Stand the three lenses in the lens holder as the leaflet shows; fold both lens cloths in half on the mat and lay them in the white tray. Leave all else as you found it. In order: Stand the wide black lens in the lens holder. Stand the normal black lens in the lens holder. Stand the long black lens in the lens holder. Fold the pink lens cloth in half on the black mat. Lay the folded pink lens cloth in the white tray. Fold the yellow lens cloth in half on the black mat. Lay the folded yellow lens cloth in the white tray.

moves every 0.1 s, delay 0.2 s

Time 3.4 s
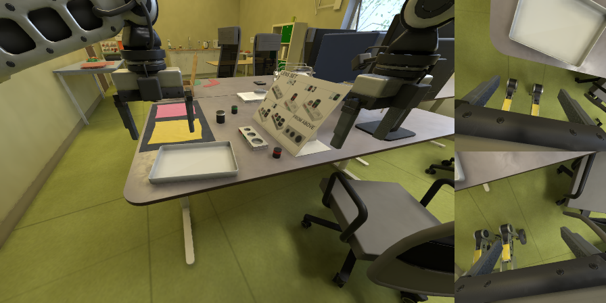C535 R569540321499600500596500528110e614497266 L463538328500600499596500528110e415506278

hold
R500498500 L500498500
R500492500e500492500 L500492500e500492500
R500484500e500484500 L500484500e500484500
R500478500e500479500 L500478500e500479500
R500474500e499476500 L500474500e502477500
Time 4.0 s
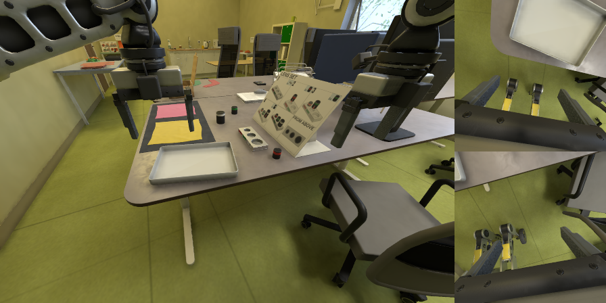C535 R569540321499600500596501528110e614497266 L463538328500600499596500528110e415506278

R500475500e499476500 L500475500e501477500
R500478500e500478500 L500477500e500477500
R500479500e500478500 L500479500e500478500
R500479500e500479500 L500479500e500479500
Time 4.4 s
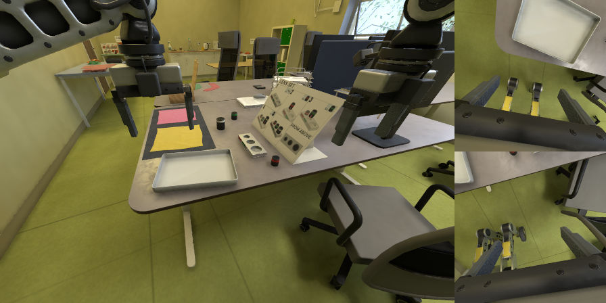C535 R569539321499600500596501528110e614496266 L463537328500600499596500528110e415505278

R500479500e500479500 L500480500e500479500
R500480500e500479500 L500480500e500479500
R500482500e501481500 L500482500e499481500
R500487500e502485501 L500487500e498484500
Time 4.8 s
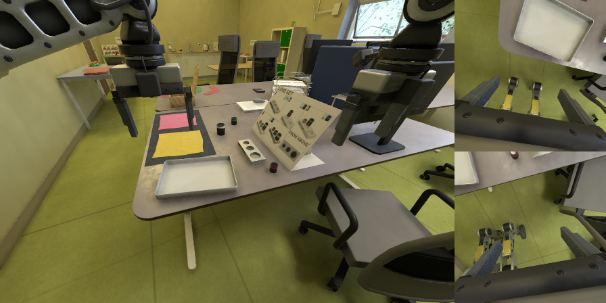C535 R569539321499600500596501528110e614496266 L463537328500600499596500528110e415505278

Re501492500
hold
hold
hold
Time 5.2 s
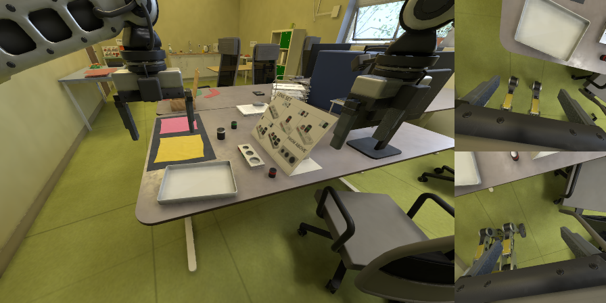C535 R569541321499600500596501528110e614497266 L463539328500600499596500528110e415506278

hold
hold
B502500504
B504500511
B508500519
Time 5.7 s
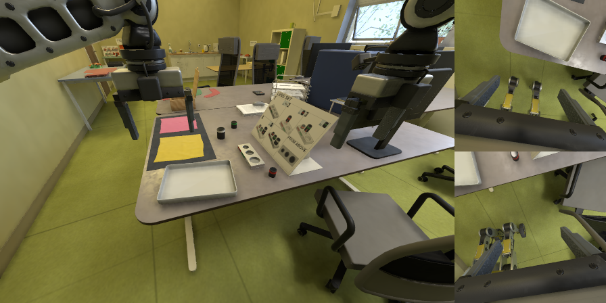C535 R569540321499600500596501528110e614497266 L463538328500600499596500528110e415506278

B511500526
L499500500 B514501534
R499500501 B517501541
B520501547
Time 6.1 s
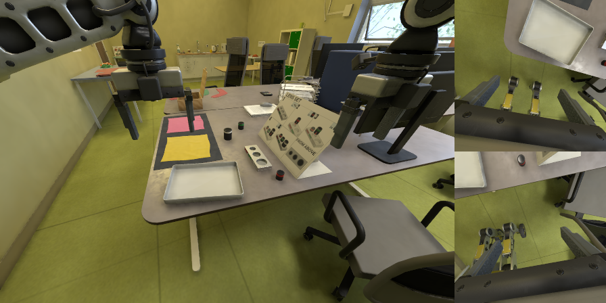C535 R569540321499600500596501528110e613497268 L463538328500600499596500528110e414506278

B522501553
B524501560
L499500500 B527501565
B529502569
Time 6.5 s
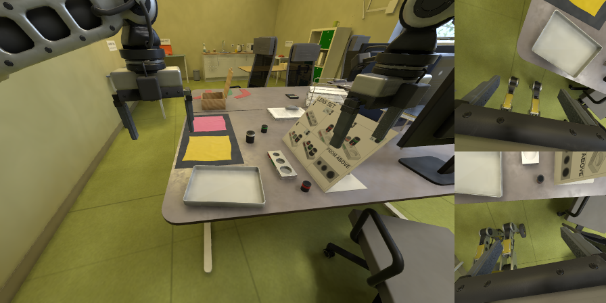C535 R569540321499600500596501528110e612497270 L463538328500600499596500528110e413506277

B530502573
R499499500 B531502576
B532502579
L499500500 B534503581
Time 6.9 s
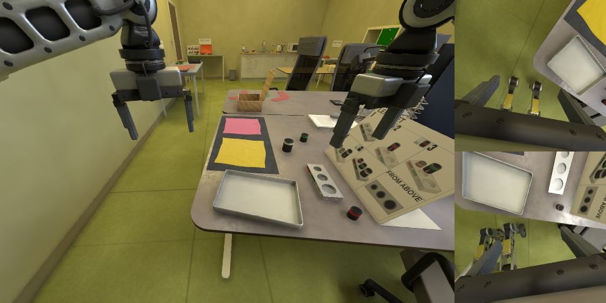C535 R569540321499600500596500528110e612496271 L463538328500600499596500528110e412506277

B534503582
R499500500 B534503582
B534502582
B533502581
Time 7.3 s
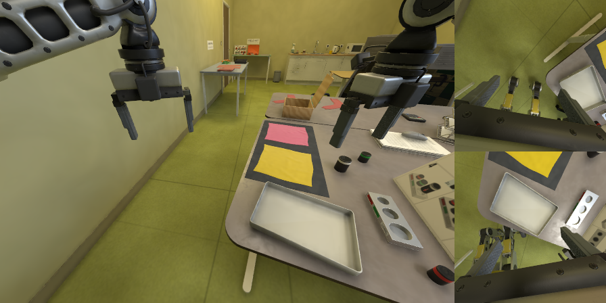C536 R569540321499600500596501528110e612496271 L463538328500600499596500528110e412506277

B532503580
B532503577
B531502573
B529501569
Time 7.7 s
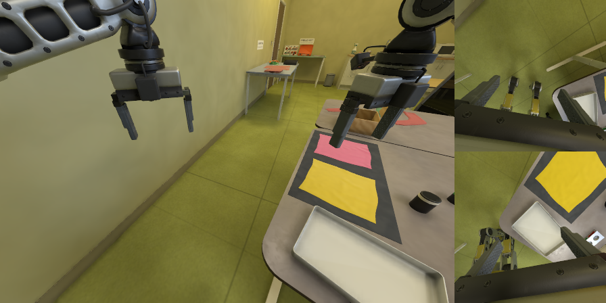C535 R568540321499600500596501528110e612496271 L463538328500600499596500528110e412506277

B526501565
B524502560
B522502554
L501500500 B520501548
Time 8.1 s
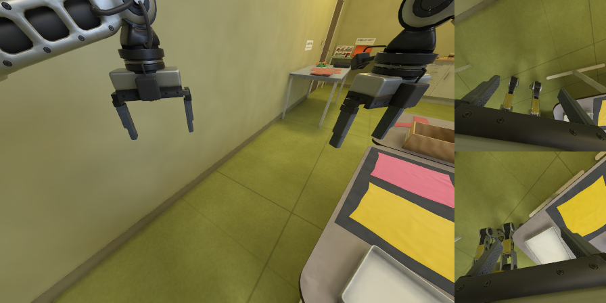C535 R569540321500600500596500528110e612496270 L463538328500600499596500528110e413506277

R501500499 B517500541
B514500534
B511500527
B508500520
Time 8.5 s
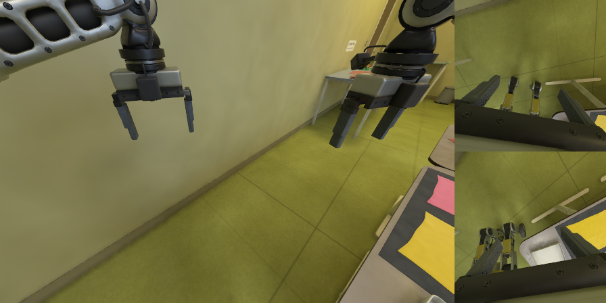C536 R569540321500600500596500528110e613496268 L463538328500600499596500528110e414506278

R501500500 B505500512
L501499500
R501500499
L501500500
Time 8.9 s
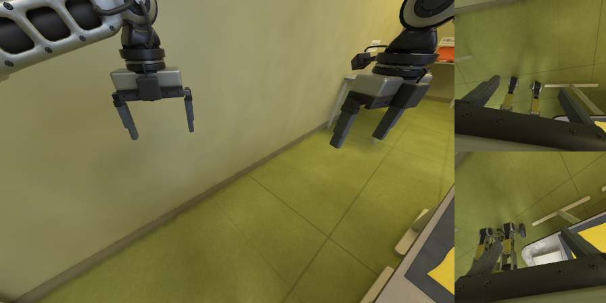C535 R569540321500600500596500528110e614497266 L463538328500600499596500528110e415506278

hold
hold
hold
hold
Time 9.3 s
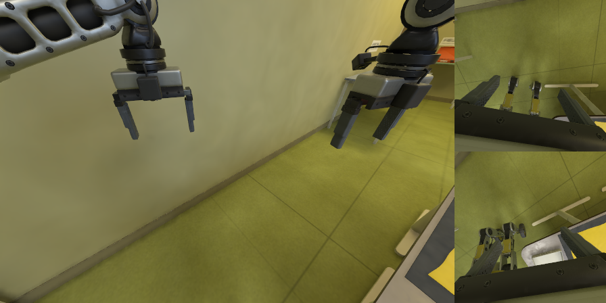C535 R569540321499600500596501528110e614497266 L463538328500600499596500528110e415506278

B501500498
B504500494
B509500489
B514500483
B518500477
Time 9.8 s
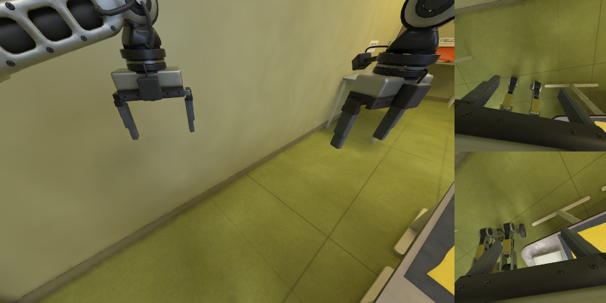C535 R569540321499600500596500528110e614497266 L463538328500600500596500528110e415506279

B522499471
R501500500 B526499466
L501500501 B530499461
B533499456
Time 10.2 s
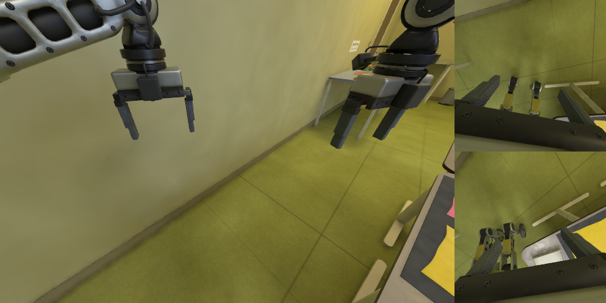C535 R569540321499600500596501528110e614497266 L463538328500600499596500528110e415506279

B537498451
B541498447
B545498442
R500501500 B547497438
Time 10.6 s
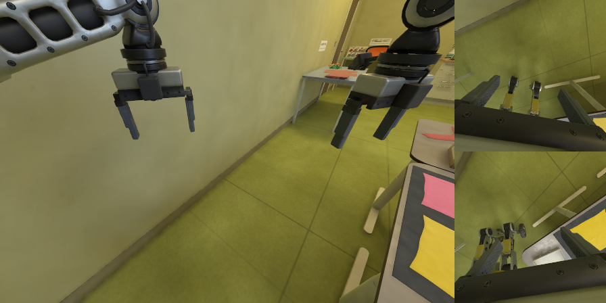C535 R569540321499600500596501528110e614497266 L464538328500600499596500528110e415506279

B550497434
B553497431
R500500500 B556496428
B558496425
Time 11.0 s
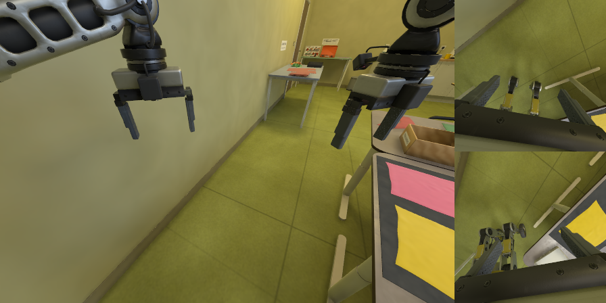C535 R569540320499600500596501528110e615497266 L464538328500600499596500528110e415506279

R501500500 L502500501 B559496422
B560495420
B562495418
B564495417
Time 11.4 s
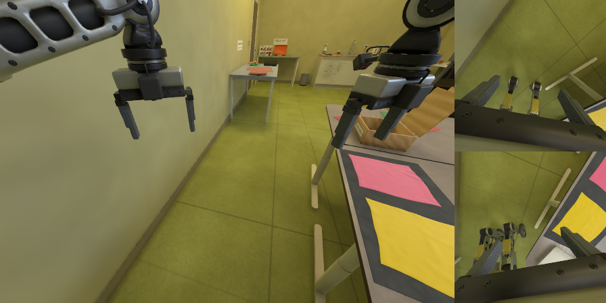C535 R569540320499600500596501528110e615497266 L464538329500600499596500528110e416506279

B565495416
R501500500 B565495415
B564495415
B564495415
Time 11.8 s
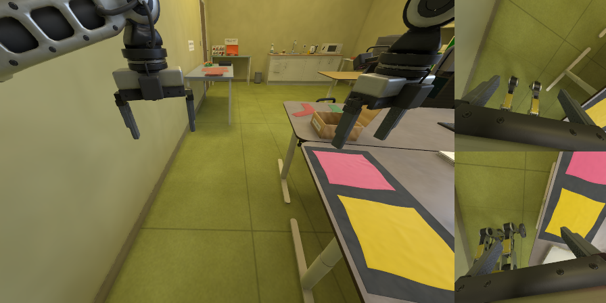C535 R569540320499600500596501528110e615497266 L464538329500600499596500528110e416506279

B564495416
B564495417
B563495418
B561496419
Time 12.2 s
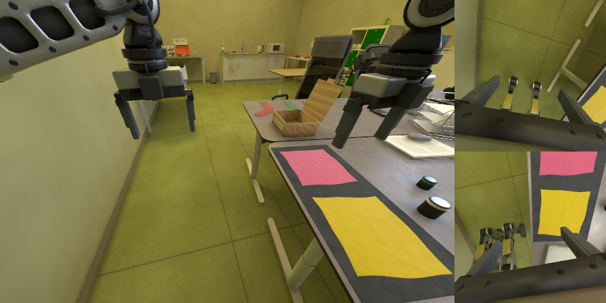C535 R570540320499600500596501528110e615498265 L464538329500600499596500528110e416506279

B559496422
L500500499 B558496424
B556496427
B553497430
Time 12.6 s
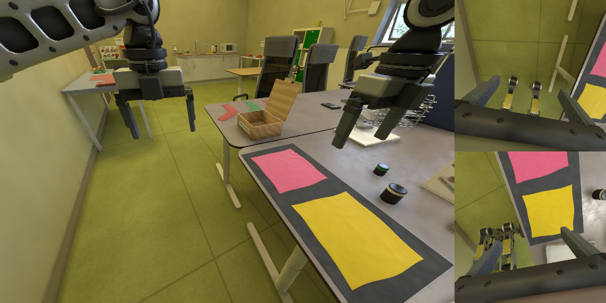C535 R570540320499600500596501528110e615498266 L464538328500600499596500528110e416506279

B550497434
B548497437
R500500500 B545497441
L500500500 B542498446
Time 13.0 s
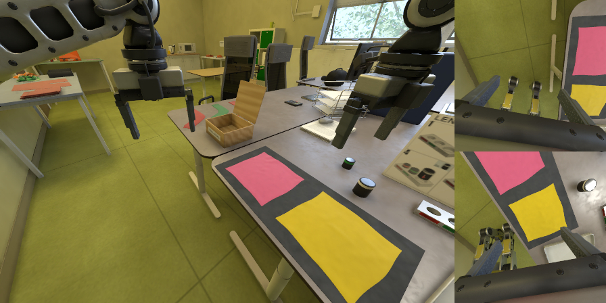C535 R570540320499600500596501528110e615498266 L464538328500600499596500528110e416506279

B538499451
R499500500 B534499455
B530499460
B527499465
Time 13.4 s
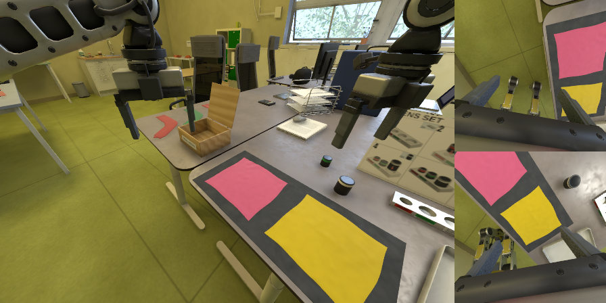C535 R569540320499600500596501528110e615497266 L464538328500600499596500528110e416506278

B523499470
B518499476
L499500499 B514500482
R499500500 B510500488
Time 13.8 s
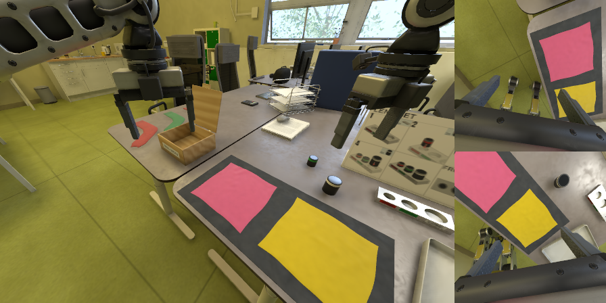C536 R569540320499600500596501528110e615497265 L464538328500600499596501528110e415506278

B505500493
hold
R501499499
hold
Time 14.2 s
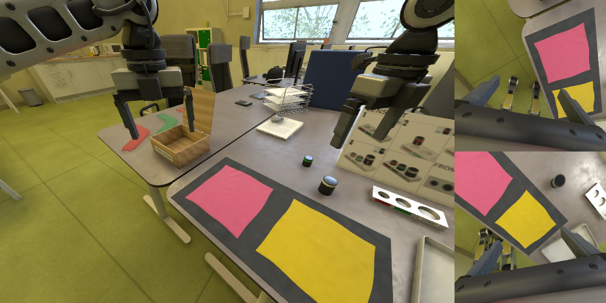C535 R569540321499600500596501528110e614497266 L463538328500600499596500528110e415506278

hold
hold
hold
R506503500501501500500
R513507500502503500496
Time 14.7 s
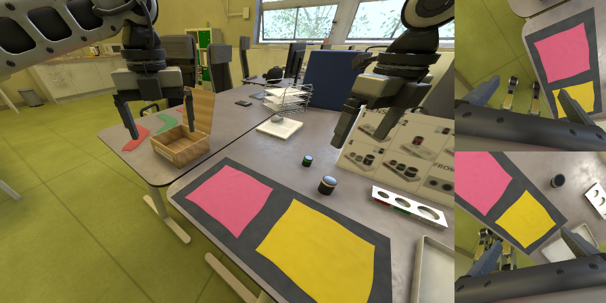C535 R569540321499600500596501528110e614497266 L463538328500600499596500528110e415506278

R522511500503504499500
R529514499504505499500e515531488
R531516500505506499496e511517478
R532516500505506499500e504495469
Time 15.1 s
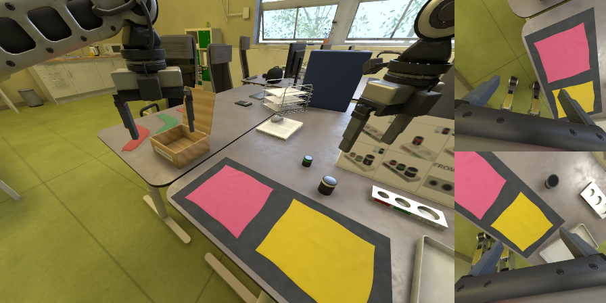C535 R578545320500600505597499523106e620508262 L463538328500600499596500528110e415506278

R535516499505507499496e501488465
R539518499505508499500e500490466
R544521499506508498496
R547522500507509498500
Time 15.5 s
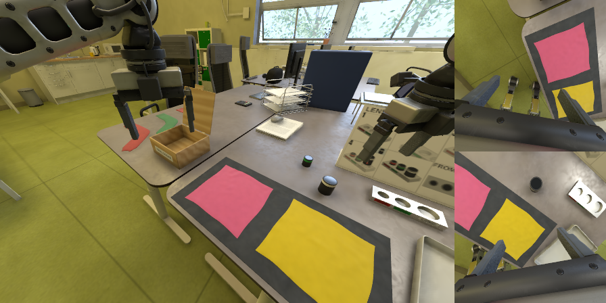C535 R593552321502599512599497512098e621505248 L463538328500600499596500528110e415506278

R546523500507509499497
R546523500506509499500
R547523499506509498496
R547523499507509498500
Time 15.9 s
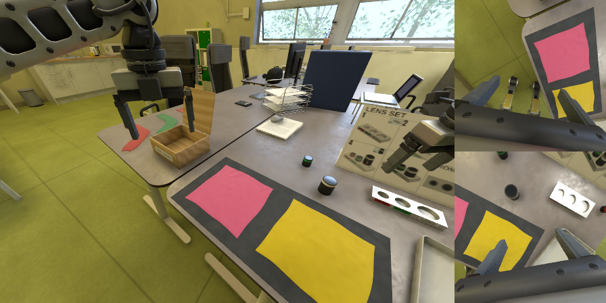C535 R614562321505597522600495499091e620504237 L463538328500600499596500528110e415506278

R547522499507509499496
R547522500507509499500
R546522500507509498497
R546522500507509498500
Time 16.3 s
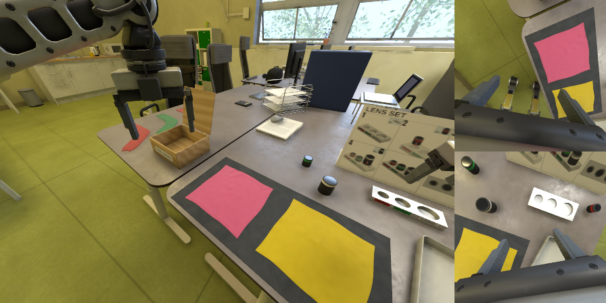C535 R634572320511595531599494484083e620505233 L463538328500600499596500528110e415506278

R545522500507509499496
R545523499507509499500
R546523499507509499496
R546522500507509499500
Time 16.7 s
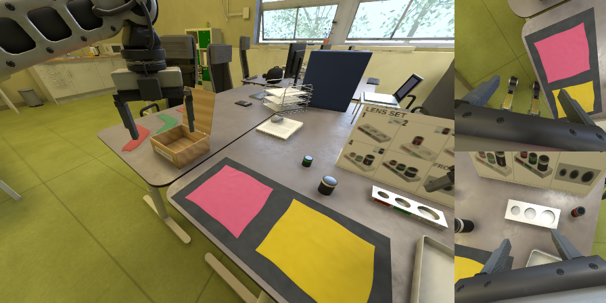C535 R654582320517591538595495471076e622510234 L463538328500600499596500528110e415506278

R546522500507509498496
R547522500507509498500
R547522499507509499497
R545521499506509499500
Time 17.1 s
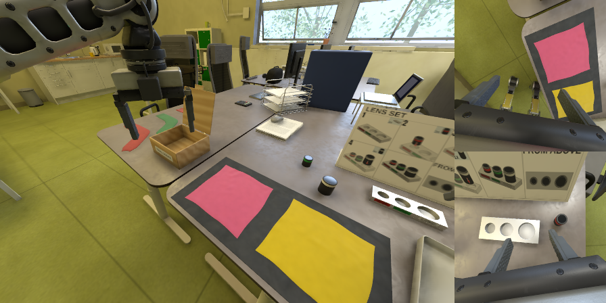C535 R675592319524586545590496458068e624518239 L463538328500600499596500528110e415506278

R542520500506509499500
R532515501505507499500
R521509501504504499500
R511504501
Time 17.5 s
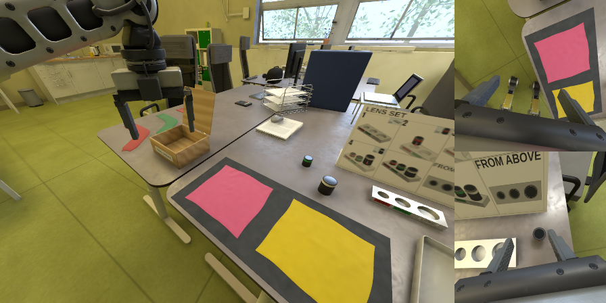C535 R693601318531582549585500447065e625529247 L463538328500600499596500528110e415506278

R504501501501501500503
hold
R500500500500500500496
hold
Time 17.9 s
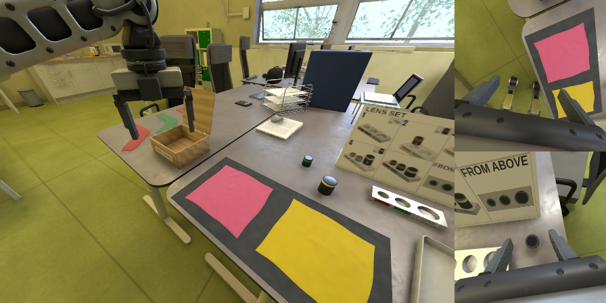C535 R696602319532580550584500445068e625531249 L463538328500600499596500528110e415506278

hold
R500503501
R500508501500500500492
R499515501
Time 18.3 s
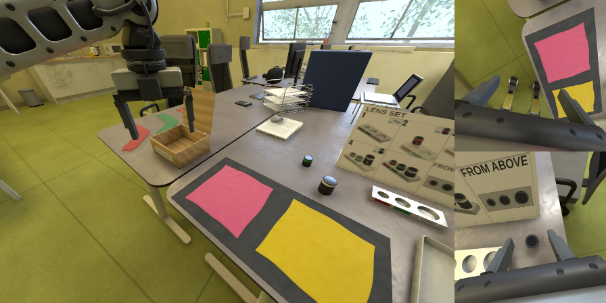C535 R696602319532581550584500445064e625532250 L463538328500600499596500528110e415506278

R499519501500500500492
R500520500
R500518500500500500496
R500512500
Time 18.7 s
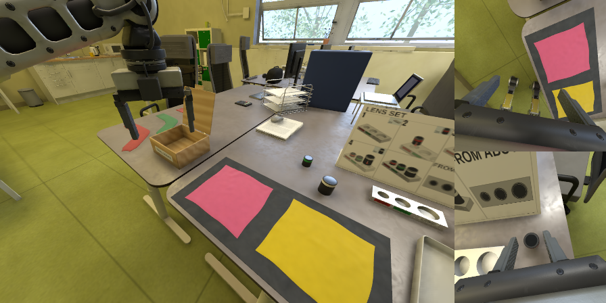C535 R696610319532580550584500445048e625535253 L463538328500600499596500528110e415506278

R501507500e499509502
hold
R500501500
hold
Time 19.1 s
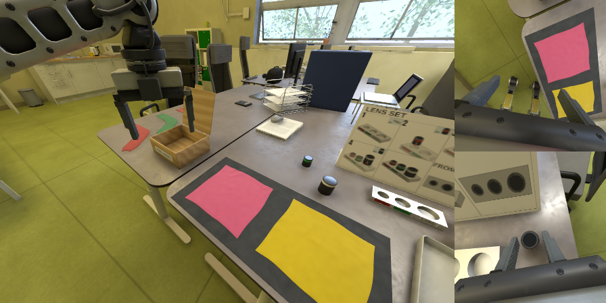C535 R696614319532580550584501445044e624539254 L463538328500600499596500528110e415506278

R500500500500500500478
R500500500
hold
hold
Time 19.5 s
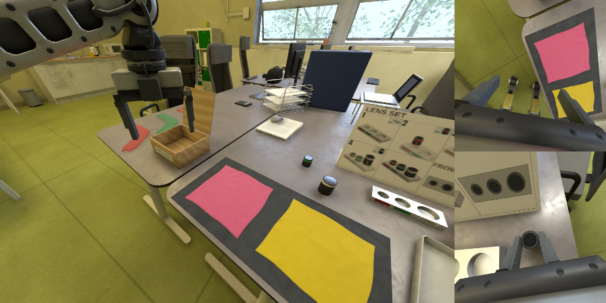C535 R696614319532580550584500445031e624539254 L463539328500600499596500528110e415506278

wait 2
R499494500
R498487501
R494478503
R488472506
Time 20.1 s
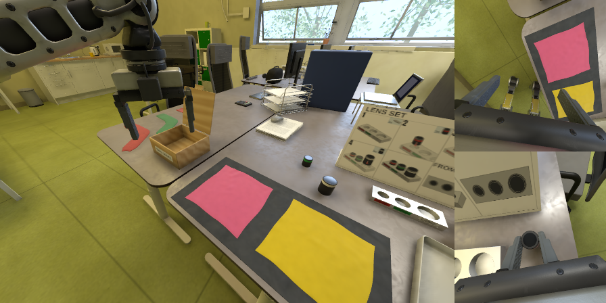C535 R696611319532581550584500445031e624537253 L463539328500600499596500528110e415506278

R477476513
R466485520500500500500e500480491
R458494524
R454498526
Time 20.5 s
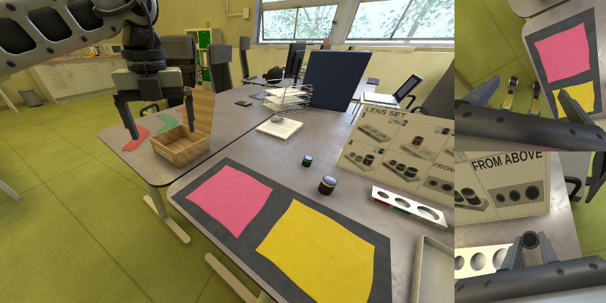C535 R686602324532581549584500445031e625527247 L463538328500600499596500528110e415506278

R452500526
R452500526
R453500525
R455501524
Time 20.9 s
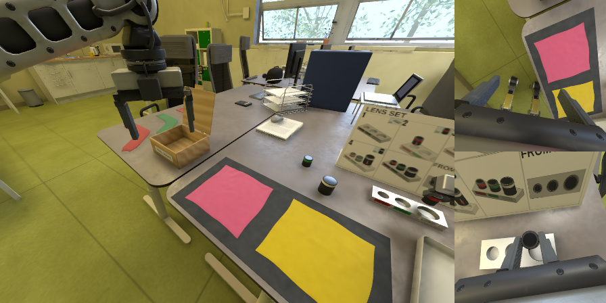C535 R665601336532581549584500445031e625521250 L463538328500600499596500528110e415506278

R462506521
R472511515
R484512508
R493510503
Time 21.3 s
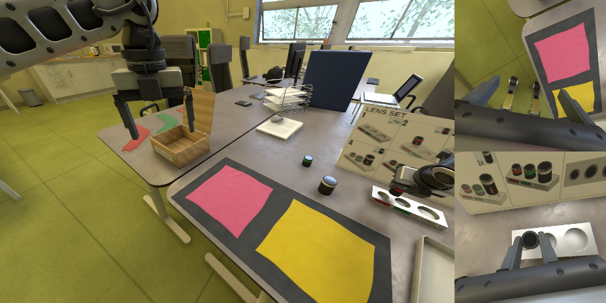C535 R649604345532581549584500445031e624523255 L463538328500600499596500528110e415506278

R499506501
hold
hold
hold
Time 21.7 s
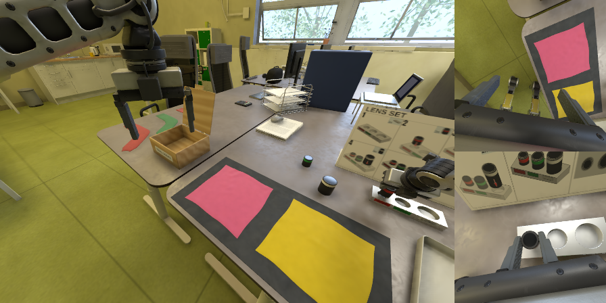C535 R647607346532581549584500445031e624524257 L463538328500600499596500528110e415506278

hold
R501500502
R501501502
R501503501
R501504500
R500504500
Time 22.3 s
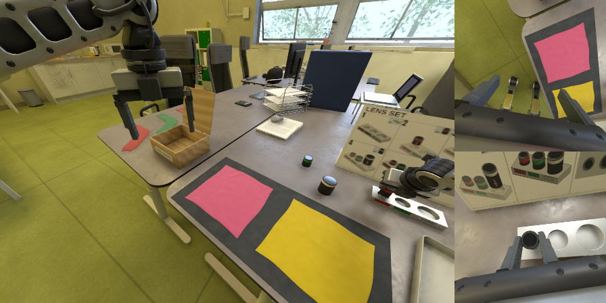C535 R647607346532581550584500445031e624525258 L463538328500600499596500528110e415506278

R500505500
R500506500
R500505500
R500504500
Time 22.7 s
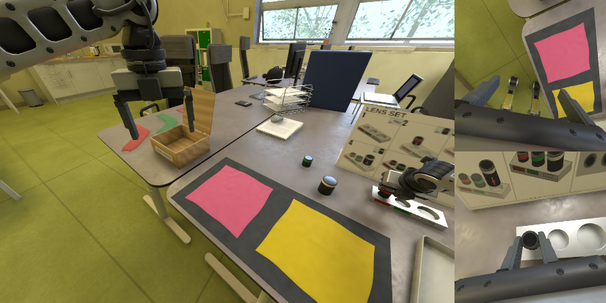C535 R647609346532581549584500445031e624525259 L463538328500600499596500528110e415506278

R500505500
R500505500
R500504500
hold
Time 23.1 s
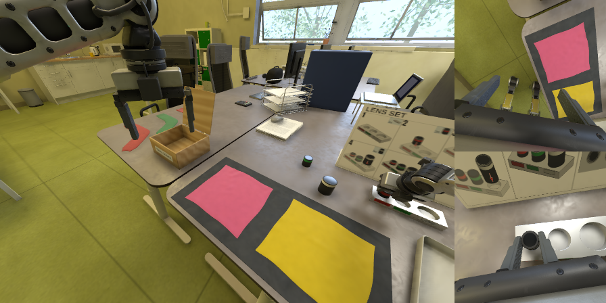C535 R647611346532581550584500445031e624526260 L463538328500600499596500528110e415506278

hold
R500501500500500500514
hold
hold
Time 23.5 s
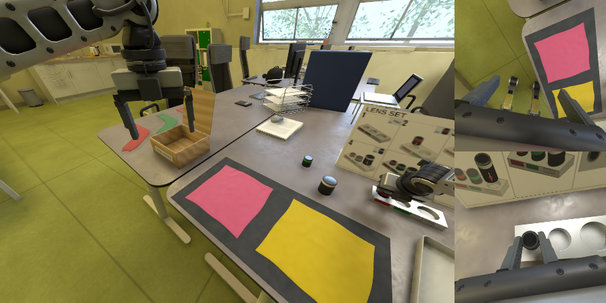C535 R647612346532580550584500445039e624526260 L463538328500600499596500528110e415506278

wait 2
R500496500
R500490500500500500507
R498481502
R494475506499499501506
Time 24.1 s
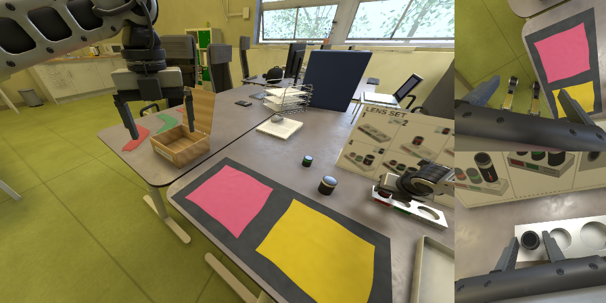C535 R647611346532581550584500445047e624525259 L463538328500600499596500528110e415506278

R485478515498497501500
R475484525497496501506
R468491533496495502500
R465495536496494502505
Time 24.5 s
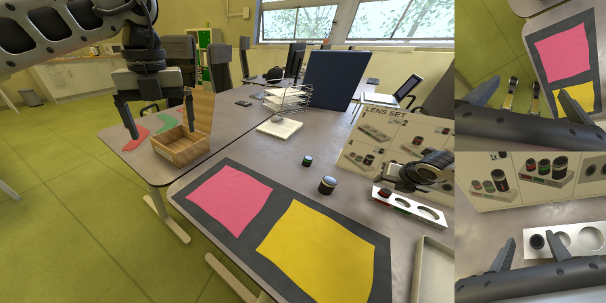C535 R643601351530582549585500447064e624526260 L463538328500600499596500528110e415506279

R463496537496493502500
R463497537496494502500
R463500537496494502500
R463501537497494501500
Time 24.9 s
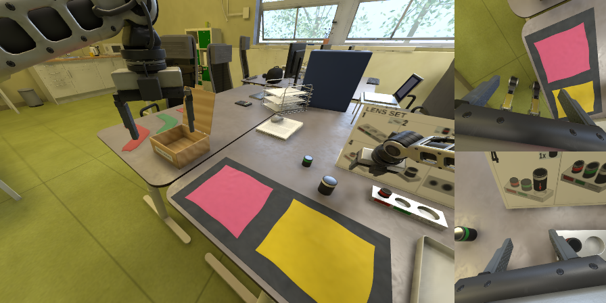C535 R627599367523586546590500456069e619533274 L463538328500600499596500528110e415506278

R462502537497494501500
R462502536496494502503e472509538
R464503535496494502500
R467501533497494501500
